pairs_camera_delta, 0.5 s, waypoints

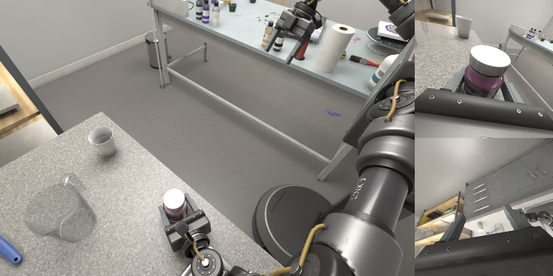R 241 -287 738, -42 76 49, 56 65 -52, 86. L -95 195 637, -47 -50 73, 88 -36 33, 71. Camera 652, 3 -64 -77

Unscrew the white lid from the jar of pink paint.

R: position x=-37 y=+18 z=+53 rotation rx=+7.9 ry=+20.2 rz=-3.6 grip=-2 | L: position x=+0 y=+0 z=+0 rotation rx=+0.0 ry=+0.0 rz=-0.1 grip=-13
